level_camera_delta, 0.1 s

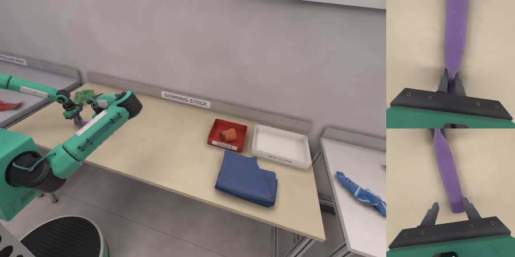R -523 835 1037, -16 97 17, 31 -11 94, 61. L -700 876 1100, 23 97 5, -32 12 -94, 13. Base. Camera 901, 4 62 78, 100 -7 0

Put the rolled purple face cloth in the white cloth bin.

R501504504500500500500 L500500500500500500495 B500500500
